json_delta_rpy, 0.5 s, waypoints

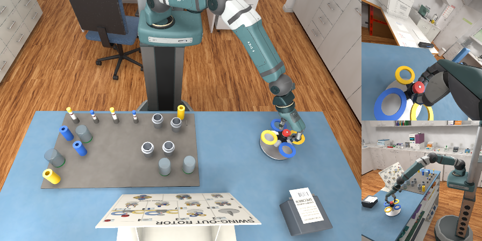R 592 532 121, -7 10 -99, 83 56 0, 34, tips 14 19 124, 18 70 125, 3 67 125. Base. Camera 1039 50 862, -56 5 -83, 2 100 4

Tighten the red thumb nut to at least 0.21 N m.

{"arm": {"position": {"x": -0.2, "y": 0.5, "z": -0.3}, "rotation": {"roll": -10.0, "pitch": -6.6, "yaw": 17.2}, "grip": 0.46, "thumb": {"thumb_x": 1.0, "thumb_y": -3.0, "thumb_z": 0.0}, "index": {"index_x": 1.8, "index_y": 6.5, "index_z": 0.1}, "middle": {"middle_x": 0.8, "middle_y": 9.6, "middle_z": -0.5}}, "base": {"forward": 0.1, "left": 0.0, "turn_left": 0.0}}
